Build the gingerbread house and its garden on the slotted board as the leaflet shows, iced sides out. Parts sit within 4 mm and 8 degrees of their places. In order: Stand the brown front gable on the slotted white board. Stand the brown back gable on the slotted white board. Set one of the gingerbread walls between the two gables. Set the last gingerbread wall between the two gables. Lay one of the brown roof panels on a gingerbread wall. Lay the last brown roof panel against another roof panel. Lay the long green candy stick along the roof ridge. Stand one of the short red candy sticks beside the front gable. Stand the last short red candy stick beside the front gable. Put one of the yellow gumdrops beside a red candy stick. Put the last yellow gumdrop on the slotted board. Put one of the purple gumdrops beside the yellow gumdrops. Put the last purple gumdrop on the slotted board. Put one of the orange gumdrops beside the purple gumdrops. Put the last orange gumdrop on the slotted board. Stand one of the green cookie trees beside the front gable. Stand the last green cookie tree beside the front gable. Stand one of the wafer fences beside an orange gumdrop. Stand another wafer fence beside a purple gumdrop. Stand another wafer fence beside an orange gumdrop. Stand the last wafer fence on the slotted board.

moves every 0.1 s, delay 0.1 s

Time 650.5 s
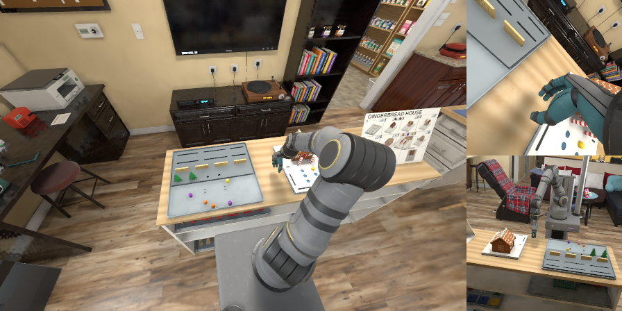C549 R553657362505594467481533593033t512516604i520562605m506562606e554556292

R456500494505454503500
R456500493507455505500
R457501493508455508500
R457501493508456510500
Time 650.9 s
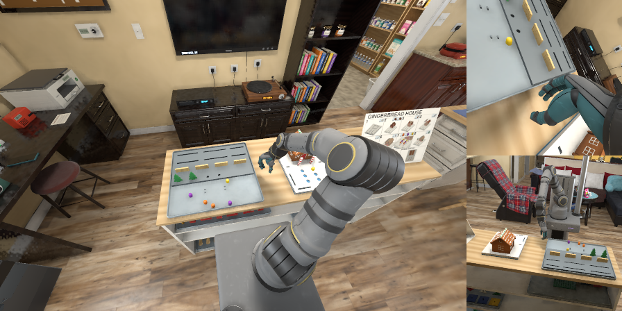C549 R539657361517596478438528573033t512516604i520562605m506562606e559558292

R456501493508456512500
R455502494507457513500
R453503494505458513500
R450506494503460512500
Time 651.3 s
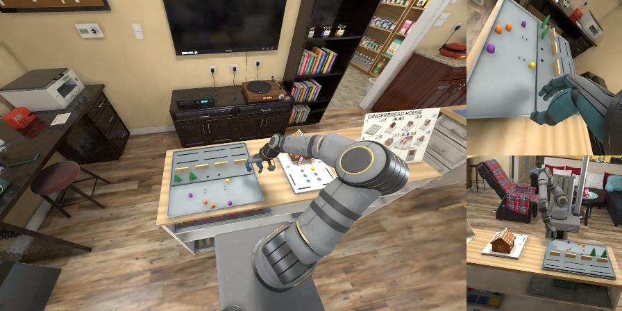C549 R523658359512599495406513531033t512516604i520562605m506562606e570566296

R447509494502462511500
R444513493501469508500
R444516493500477505500
R451516494500486503500
